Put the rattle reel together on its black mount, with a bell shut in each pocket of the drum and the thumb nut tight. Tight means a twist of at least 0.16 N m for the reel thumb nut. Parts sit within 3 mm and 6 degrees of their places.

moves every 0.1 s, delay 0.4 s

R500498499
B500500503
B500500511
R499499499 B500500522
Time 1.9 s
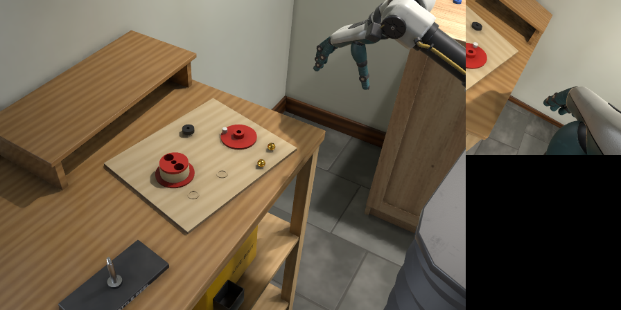C543 R558647480500600500423500563096t515488623i521606624m504606625r487607622l472604602e633624414

B500500534
B500500544
B500500553
B500500561
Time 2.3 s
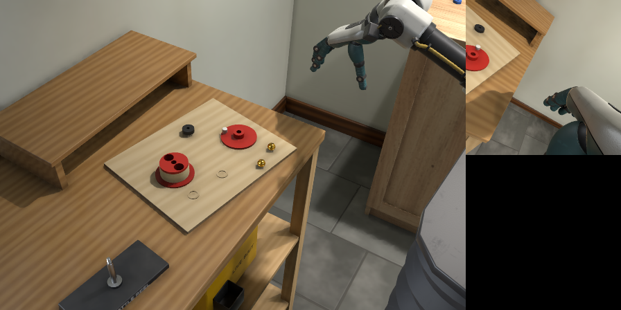C543 R554647479500600500421500561096t515488623i521606624m504606625r487607622l472604602e630624416

B500500568
B500500574
B500500577
B500500580
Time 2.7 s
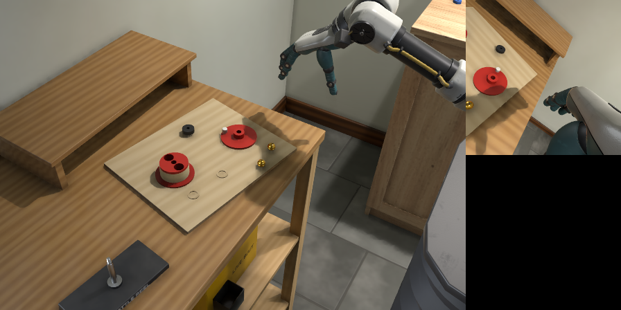C543 R533647471500600500412500548096t515488623i521606624m504606625r487607622l472604602e618624420

B500500579
B500500577
B500500574
B500500568
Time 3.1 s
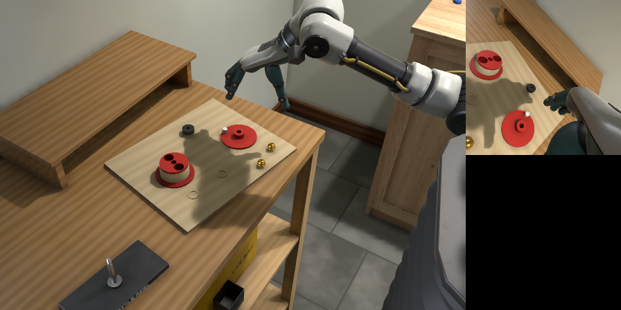C543 R505647453500600500404500527096t515488623i521606624m504606625r487607622l472604602e600624423

B500500563
B500500555
B500500545
B500500536
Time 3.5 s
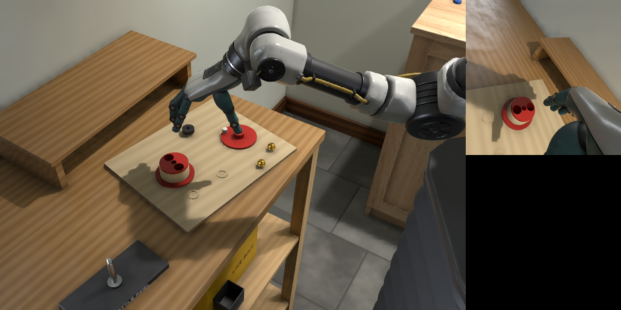C543 R482647430501600500400501505096t515488623i521606624m504606625r487607622l472604602e581624421

B500500525
B500500513
hold
hold
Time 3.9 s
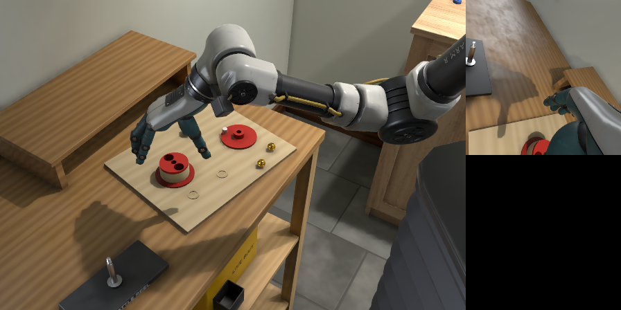C543 R471647414501600500400501491096t515488623i521606624m504606625r487607622l472604602e572624419

hold
hold
hold
hold
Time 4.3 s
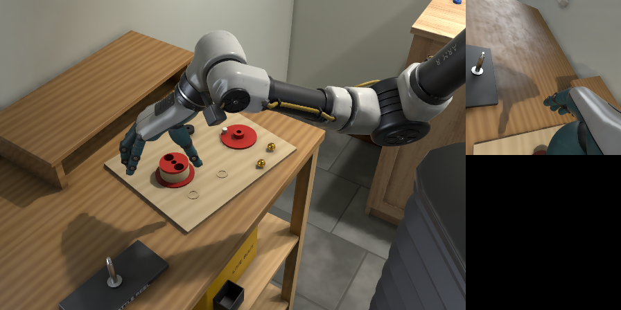C543 R469647409500600500401500488096t515488623i521606624m504606625r487607622l472604602e568624418

Ri501500500r500492501l500499501
Ri502500500m501500500r500462496l502480507
Rm502500500r502437471l505448498
Ri502500500m502500500r502445450l507437472
Rr502472451l505457452
Rr501494471l503484462
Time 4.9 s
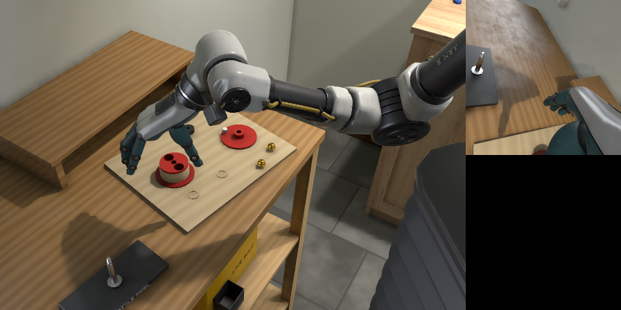C543 R469647410500600500401500488096t515488623i522605624m504606625r487594623l472600605e568624418

Rl500501482
Rr500501497l500501495
R501500503500499500500t500510501i500492501m500490500r500501499l500501496
R501504509500497500500
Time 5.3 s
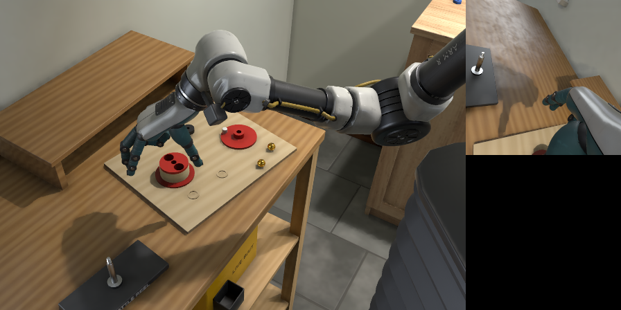C543 R469647410500600500401500488096t515488623i524605624m506606625r489540570l479538566e568624418

R502509518500495500500t500508501i500493501m500495500
R502513526500493500500t500502500i500499500m501500500
R503516532500492500500i500498500m500498500
R503517534500491500500i500499500
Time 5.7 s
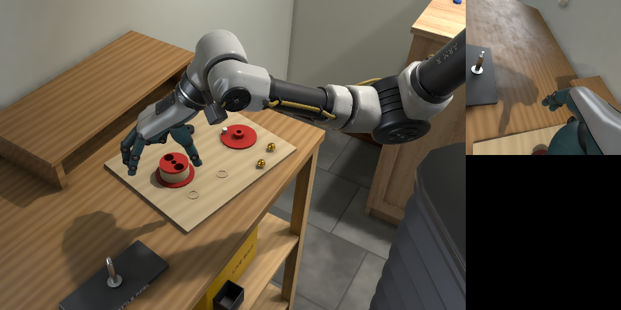C543 R469648411500600500401500486088t515495624i524599625m506599625r490541567l478539560e569623420

R503515530500492500500
R502510523500494501500
R501506514500496501500
R500502506
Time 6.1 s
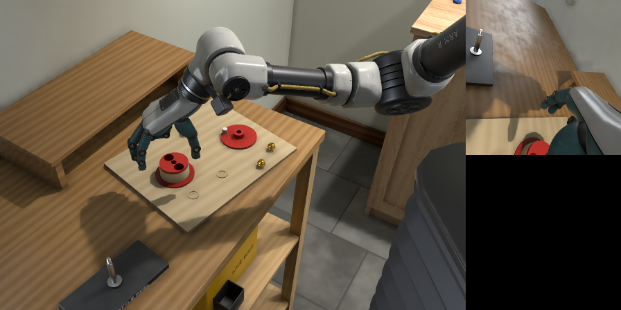C543 R470655424501600500403501475084t515497624i524596626m506596625r490541567l478539559e572616433

hold
hold
hold
hold
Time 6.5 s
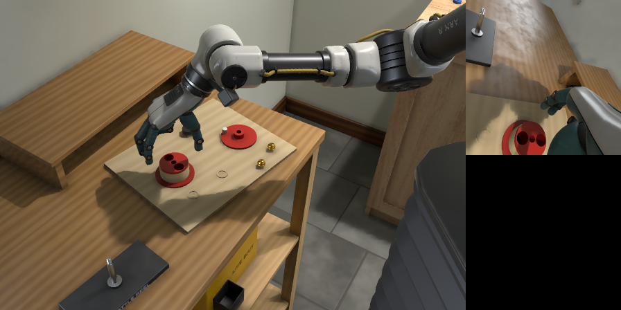C543 R470658431500600500405500469084t515497624i524596626m506596625r490541567l478539559e573612439

hold
R501498498
R501497497
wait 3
R500502499t500505500i500496500m500496500
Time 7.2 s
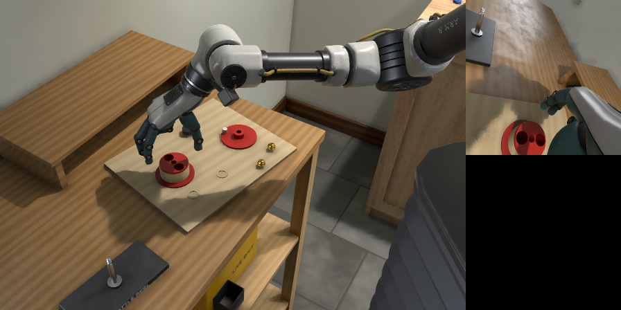C543 R470658430500600500405500469084t515497624i524596626m506596625r490541567l478539559e573612439

R500506500
R500510500t500502500i500501500m500499500
R499513500501500500500t500509501i500497501m500496500r500500498l501500499
R499515500t500501500i500498500m500499500r500500499l501500500
R500515499t500499500
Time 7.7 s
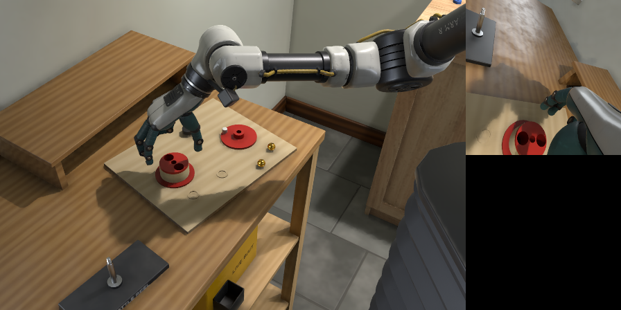C543 R470659430500600500405500469079t515500624i524594626m506594625r490541567l478539559e573612438

R501512500t500496499i500500499r500500501l500500501
R501508500t500498500
R500504500
R500500499
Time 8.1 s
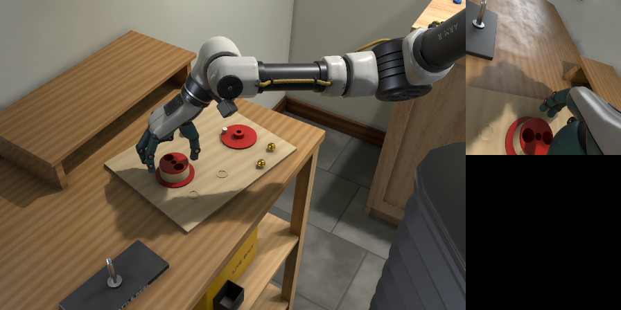C543 R470666431500600500405500469072t515504625i524591626m506591625r490540566l479539559e572615434

hold
hold
hold
Rt500504500i500494500m500495500
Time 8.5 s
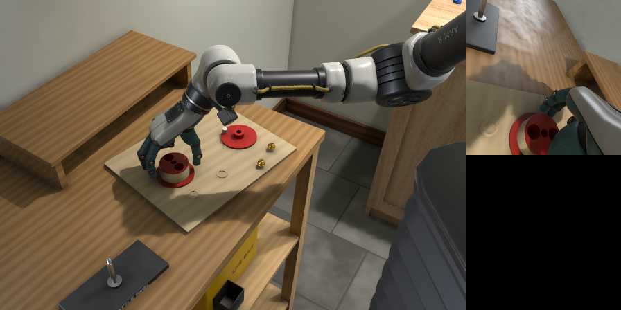C543 R470668431500600500405500469074t515502625i524592625m506591625r490540566l479539560e572616433

hold
Ri500494500m500495500
Rt500504500i500494500m500495500
Rt500504500i500494500m500495500
Ri500495500m500495500
Rt500504500i500495500m500495500
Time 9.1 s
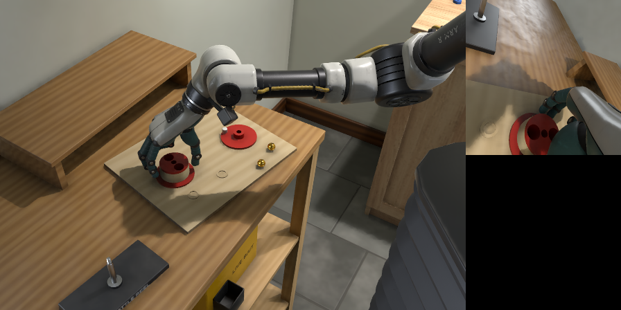C543 R470668431500600500405500469066t515505625i524586625m506587625r490540566l479539560e572616433

Rt500504500i500495500m500495500
Rt500504500i500495500m500495500
Rt500502500i500499500m500499500
Rt500511499i499496500m500496499r500500498l500500498
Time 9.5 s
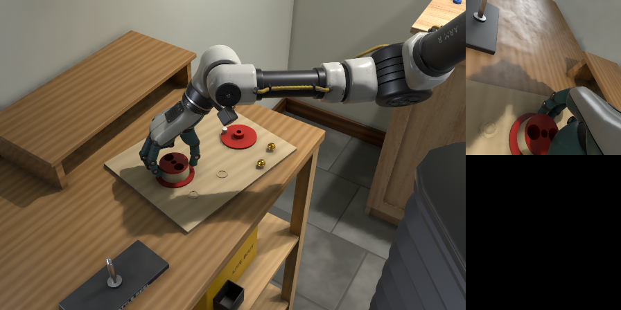C543 R470668431500600500405500469056t515509625i524580625m506581625r490540566l479539560e572616433

Rt501519498i499493499m500493498r500500497
Rt501521497i499491498m500491497l501500497
Rt501522497i499488498m500488497r500500497l501501497
Rr500500497
Rl501501498
Rr500500497l500500498
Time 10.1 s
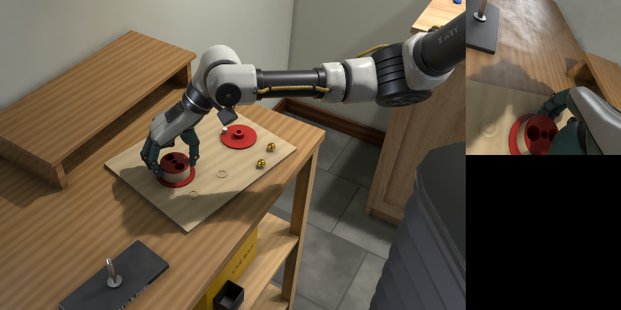C543 R470668431500600500405500469051t515512624i524577625m506578625r490540564l479539557e572616433

R500497499
R500492499r500501497l500500498
R500486499
R500479498r500501497l500501498
R499476495500500499500
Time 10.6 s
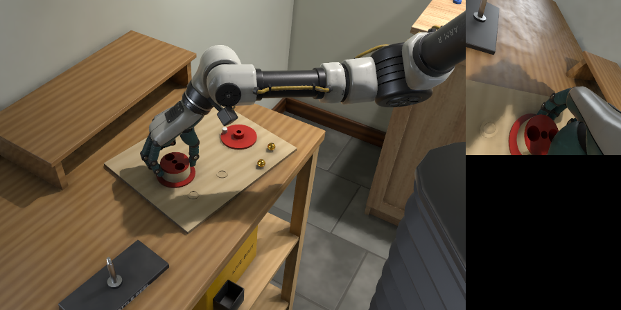C543 R470668431500600500405500469051t515512624i524577625m506578625r490540560l479540554e572616433

R497475489500502499500
R495478484500503500500r500501499l500501499
R494480479500504500500
R493481477500504500500
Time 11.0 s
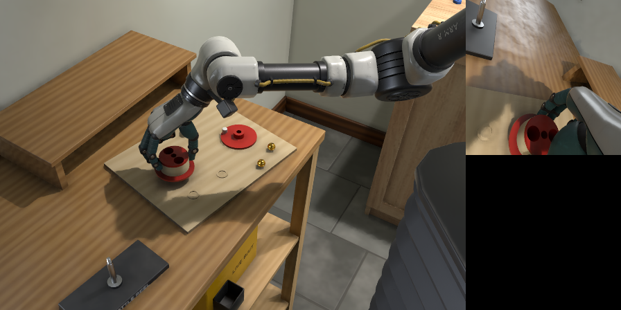C543 R470661430501600500405501469051t515512624i524577625m506578625r490541557l478541552e572614436

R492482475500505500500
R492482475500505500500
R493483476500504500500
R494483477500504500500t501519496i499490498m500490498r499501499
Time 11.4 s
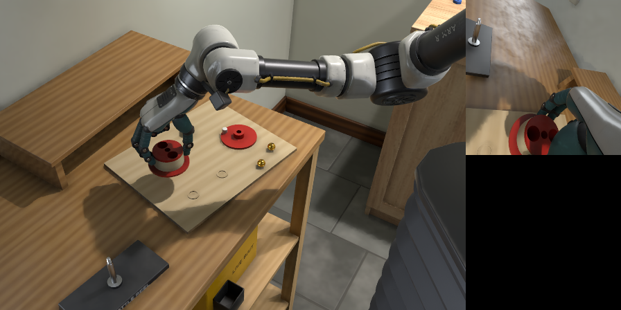C543 R467653423501600500403501474051t515511624i524577625m506578625r490542556l478542551e569616431

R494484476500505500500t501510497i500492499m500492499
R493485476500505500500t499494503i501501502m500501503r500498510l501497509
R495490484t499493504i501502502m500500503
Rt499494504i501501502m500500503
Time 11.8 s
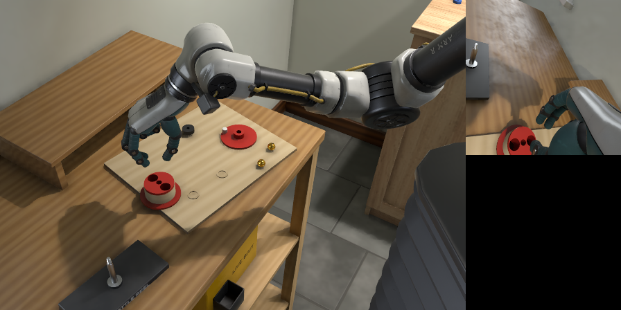C543 R464647413501600500402501481018t516533622i523566623m506567623r490542556l478542551e564621421

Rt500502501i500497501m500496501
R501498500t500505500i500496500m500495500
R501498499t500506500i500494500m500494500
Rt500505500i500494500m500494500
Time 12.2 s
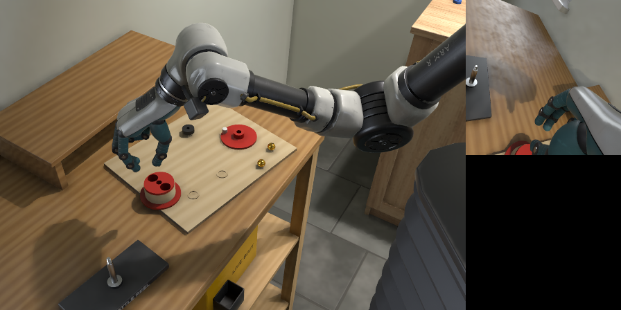C543 R462643407501600500401501485021t515529624i524565625m506565625r490540565l479539559e560623413

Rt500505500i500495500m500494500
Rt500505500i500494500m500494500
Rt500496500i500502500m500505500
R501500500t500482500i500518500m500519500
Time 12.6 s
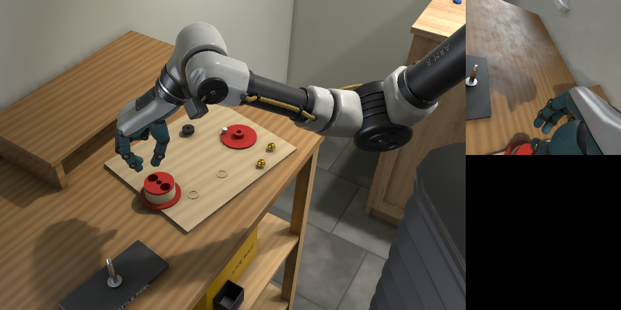C543 R462643407501600500401501485009t515535625i524559626m506558626r490540566l479539560e560623413

R501502501500499500500t500470500i501527500m500527500
R502505503500497500500t500468500i500532500m500528500
R502507504500496500500i500522499m500522499
R502507505500496500500
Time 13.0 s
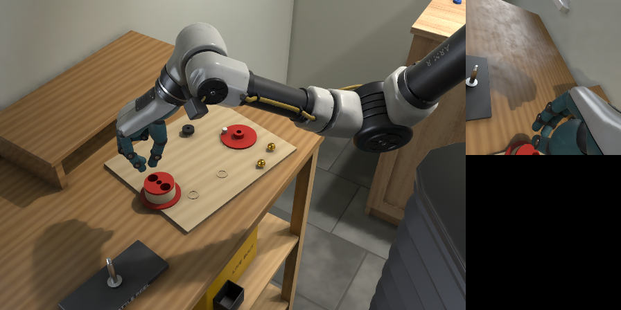C543 R462643407501600500401501485012t515533625i524560626m506561626r490540566l479539560e560623413

R503507504500496500500
R503507504500496501500
R502507504500496501500
R502508504500496500500
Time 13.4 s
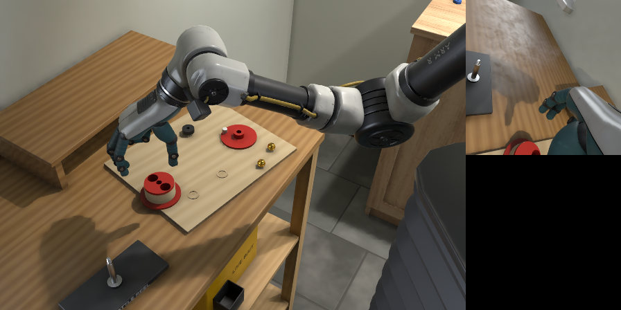C543 R463646409501600500402501480074t515502625i524591625m506591625r490540566l479539560e561622416

R502507504500496500500
R502507504500496500500
R502507505500496500500
R501508505500496500500
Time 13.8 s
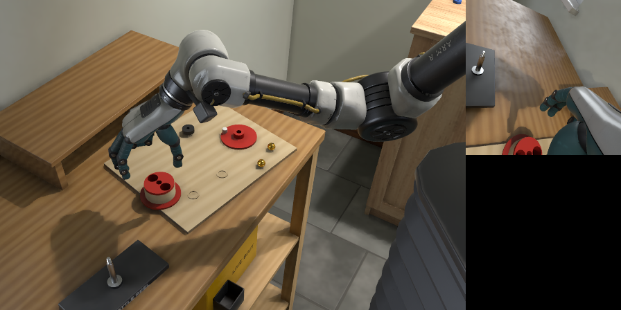C543 R463650411500600500403500475077t515501625i524592625m506593625r490540566l479539560e563621419

R501508505500496501500
R501508504500496500500
R502507504500496500500
R502507504501496500500
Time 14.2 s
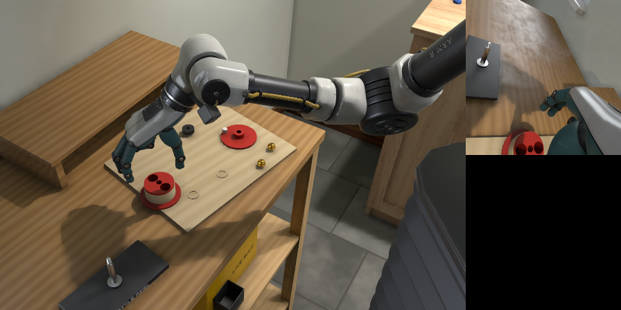C543 R464654413501600500405500469077t515501625i524592625m506593625r490540566l479539560e564621422

R503507504500496500500
R502505503500497500500
R501503503500497500500
R501501501
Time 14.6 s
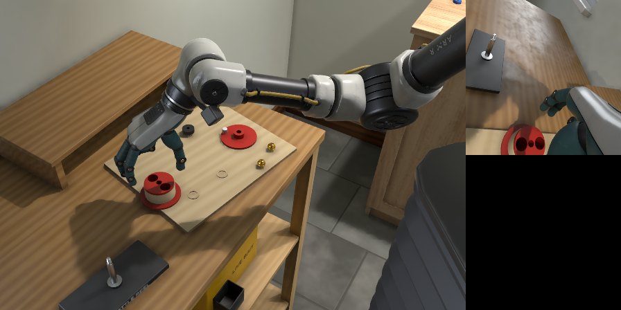C543 R464657416500600500407500464077t515501625i524592625m506593625r490540566l479539560e565620423

hold
hold
hold
R501502499
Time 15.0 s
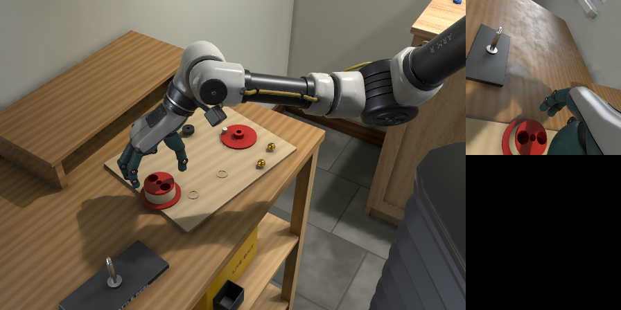C543 R464660417500600500408500460077t515501625i524592625m506593625r490540566l479539560e565619425

R500506499
R500510499
R499513499500500501500
R499514499
R500514499
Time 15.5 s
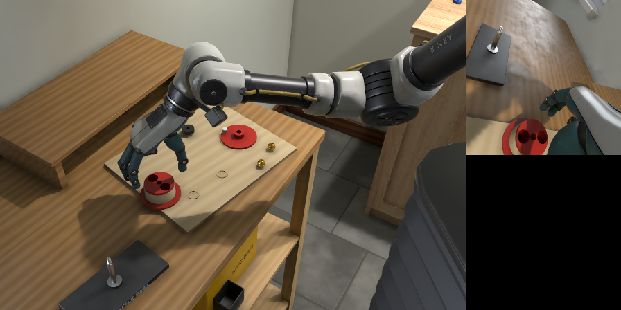C543 R465660417501600500408501460077t515501625i524592625m506593625r490540566l479539560e565619425

R500510499
R501508499
hold
hold
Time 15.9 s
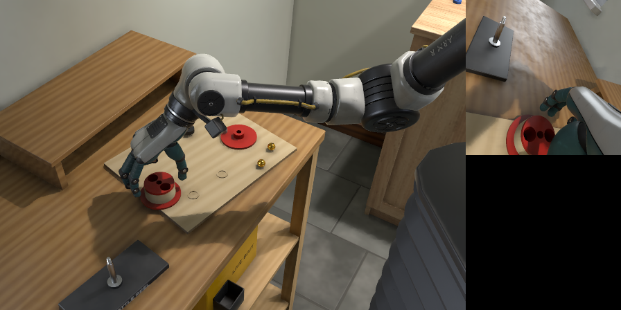C543 R464667417500600500408500460077t515501625i524592625m506593625r490540566l479539560e565621422

hold
hold
R500499499
Rt500510499i500487500m500488500
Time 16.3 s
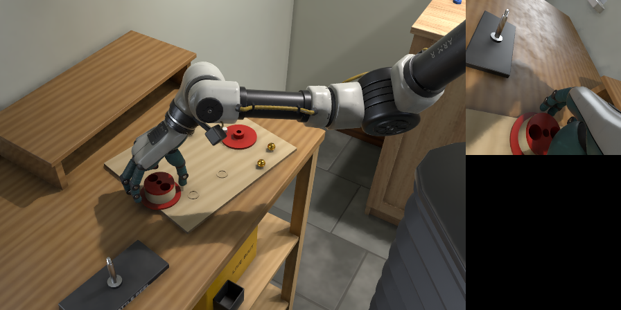C543 R464669417500600500408500460077t515501625i524592625m506593625r490540566l479539560e565621421

hold
Rt500510500i500487500m500488500
hold
R501498499t499504500i500496500m500495500
Rt500507500i499497500m500498500l500500499
Rt501520497i499491499m500492498r500500497l500500498
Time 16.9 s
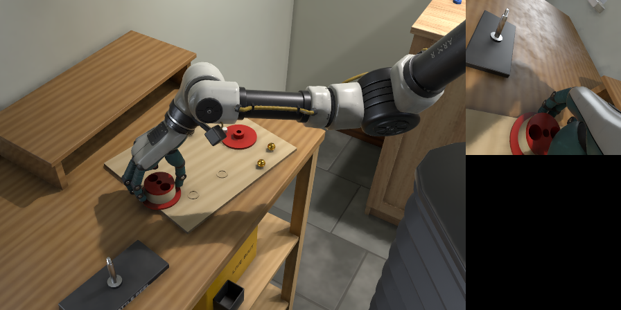C543 R464670417500600500408500460055t516510624i524580625m506581625r490540566l479539560e565621421

Rt503533493i498485497m500486496l501500497
Rt503534492i498483497m500484495r500500497
Rt503535491i498480496m500482495r500500497l501501497
Rt502533492i498481496r500500497
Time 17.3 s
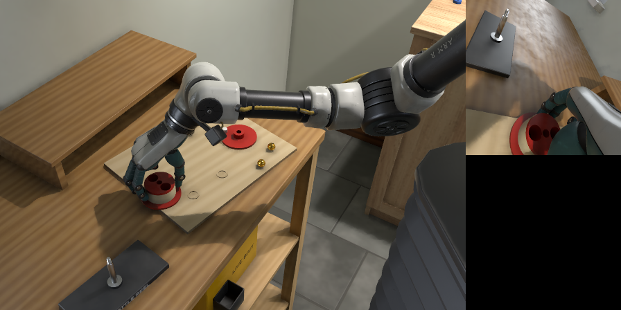C543 R464670417500600500408500460052t515512624i524578625m506579625r490540565l479539559e565621421

Rt502531493i498482497m500484496l500500498
Rt502528494i498485497m500485496r500500497l500500498
Rt501524496i499487498m500488497l500500498
Rt501521497i499488499m500489498r500501497l500501498
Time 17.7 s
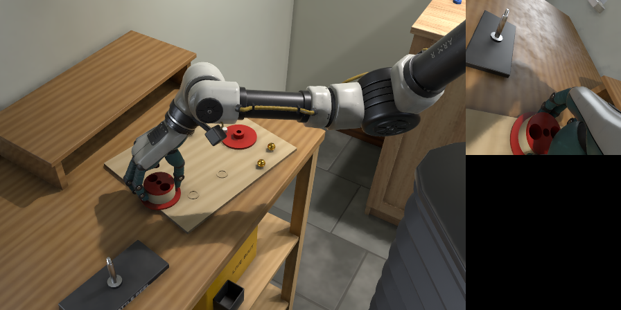C543 R464670417500600500408500460050t516513624i524578625m506579625r490540561l479540555e565621421

Rt501519497i499489499m500490498l500501498
R501498500t501518497m500491498
Ri499490498r500501499
Rt501520497i499489498m500490498l500501499
Rt501523496i498488498m500489497r499501499
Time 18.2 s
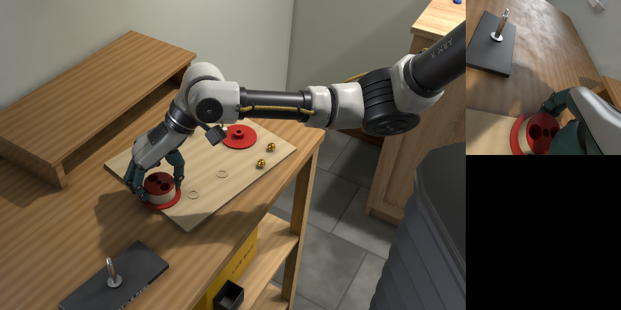C543 R464670417500600500408500460050t515513624i524578625m506579625r490541558l479540553e565621421

Rt502525496i498487498m500488497r499501499
Rt502526496
R501497499r500501499
R501496499
R501494499
R500494499
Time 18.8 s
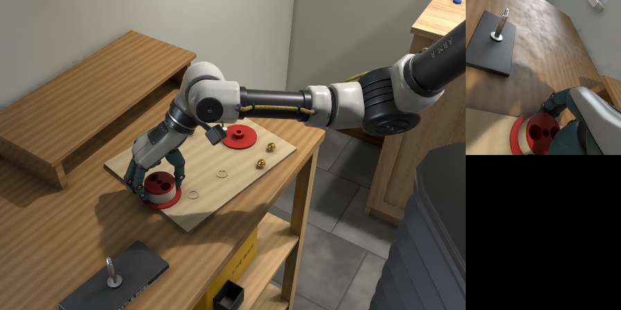C543 R464670417500600500408500460050t515512624i524578625m506578625r490542556l478542551e565621421

R500494499
R500493499
R501494499
R501495499
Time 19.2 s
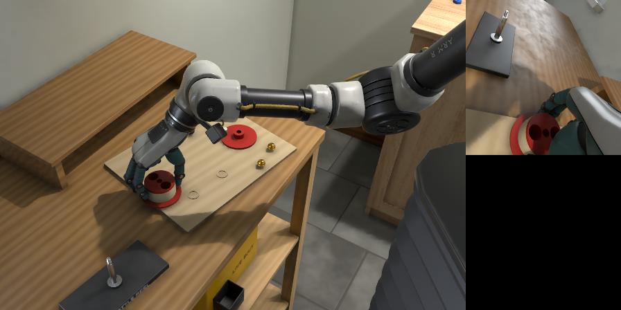C543 R464668417500600500408500460050t515513624i524578625m506578625r490543556l478542551e565621422

hold
hold
hold
hold
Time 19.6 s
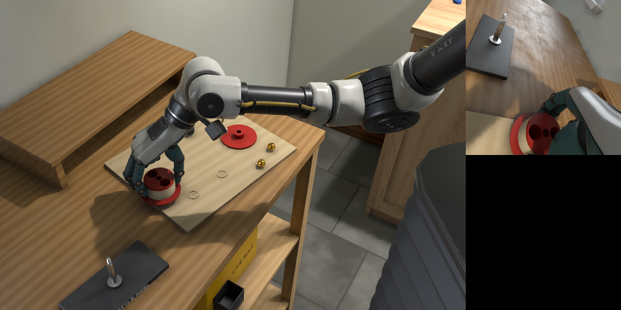C543 R464667417500600500408500460050t515513624i524578625m506578625r490543556l478542551e565621422

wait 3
R500494496501501500500
R499489493501503500500
R498483490500504500500
R497479487500505500500
R497477486500506500500
R497476486500506500500
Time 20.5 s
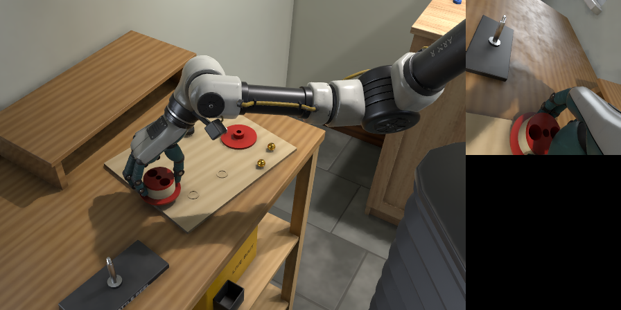C543 R464665416500600501408500461050t515513624i524578625m506578625r490543556l478542551e565621421

R497476485500506500500
R497478484501506500500
R497481483501506500500
R496484481500506500500
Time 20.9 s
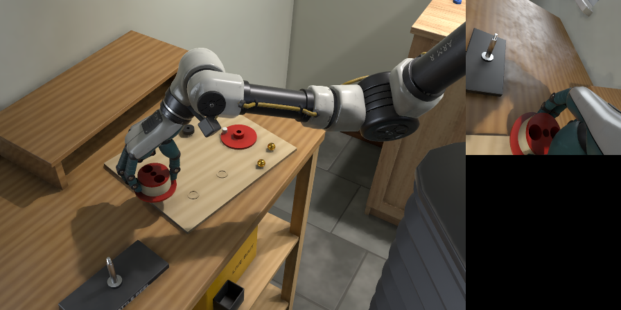C543 R463657411500600500405500469050t515513624i524578625m506578625r490543556l478542551e563622418

R495488478500507500500
R495492476500508499500
R494494475500508500500
R494496475500508500500
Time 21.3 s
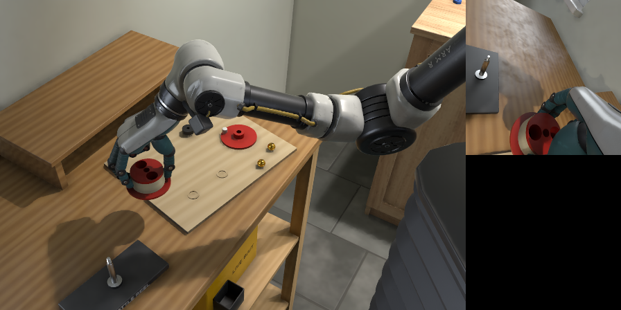C543 R461649404500600501403500477050t515513624i524578625m506578625r490543556l478542551e560624410

R493496475501508500500
R494496475501508500500
R494496475500509500500
R494496474500509500500
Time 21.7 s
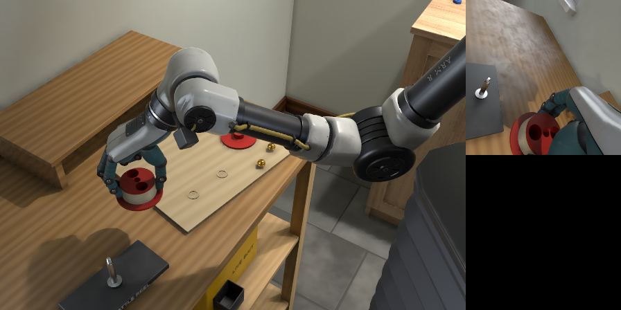C543 R459647396500600500401500487050t515513624i524578625m506578625r490543556l478542551e557626400

R494496474500508500500
R495496474500508501500
R496498475501508501500
R496499475501508500500
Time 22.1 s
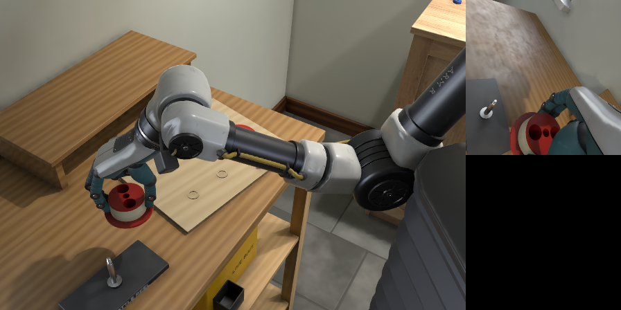C543 R455646385501600500400501501050t515513624i524578625m506578625r490543556l478542551e553625381

R495502476500507500500
R496503483
R498502492500502501500
hold
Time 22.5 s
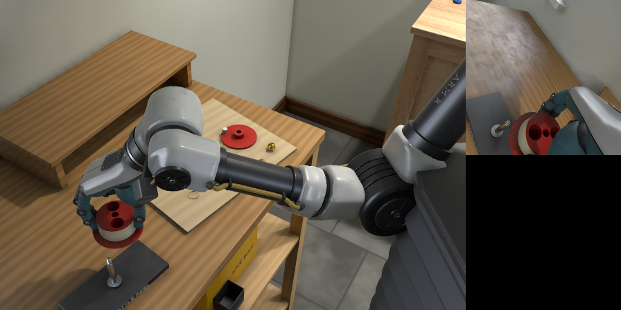C543 R453646375500600501401500512050t515513624i524578625m506578625r490543556l478542551e552623369

R501498499
hold
hold
hold
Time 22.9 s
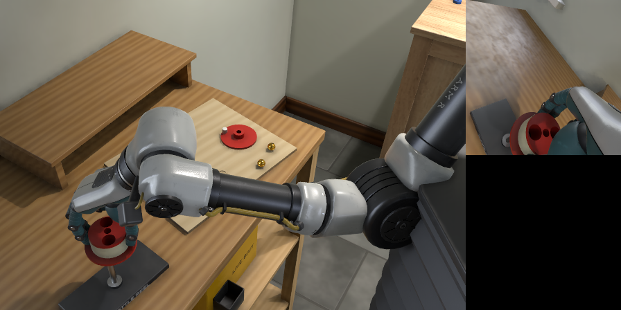C543 R451648370500600501401500517050t515513624i524578625m506578625r490543556l478542551e552622365

R501499498500497500500
R501499497500493500500
R501500496500489500500
R500500494500486500500
R500501493500485500500
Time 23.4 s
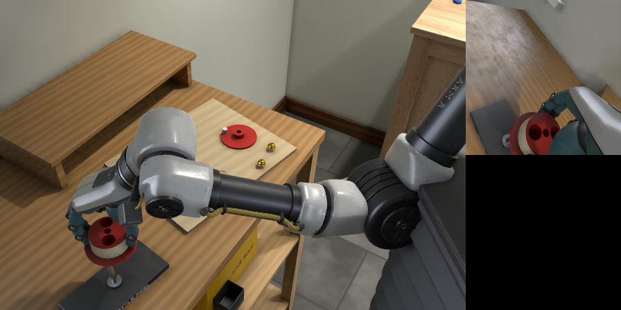C543 R451648370500600501401500516050t515513624i524578625m506578625r490543556l478542551e552622365

R500500493499485500500
R501500494499488500500
R501499496500491500500
R501499498500495500500
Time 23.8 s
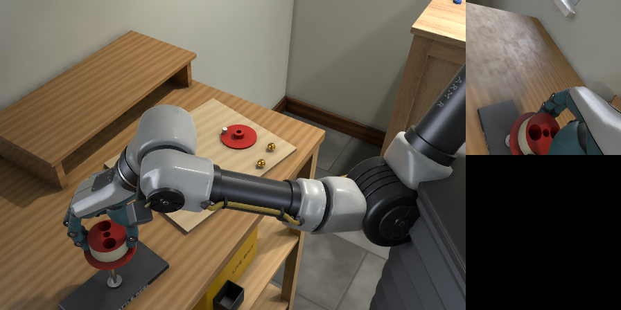C543 R451648368500600501400500500050t515513624i524578625m506578625r490543556l478542551e551622367

hold
hold
hold
R501499499
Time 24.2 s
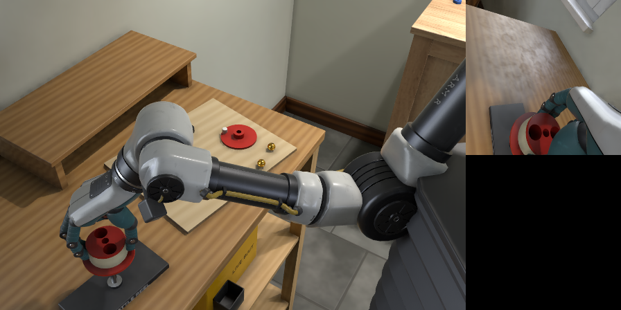C543 R451649367500600500401500484050t515513624i524578625m506578625r490543556l478542551e551622369

R500500498
R500501498
R500502498
R500503499
R501504499
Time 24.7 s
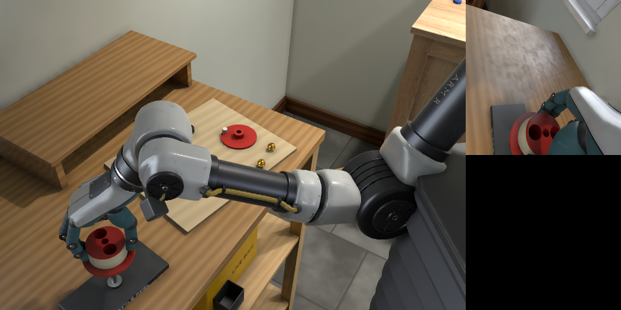C543 R451650366500600500401500484050t515513624i524578625m506578625r490543556l478542551e551622369

R501504499
R501504499
R500504500
R501505500
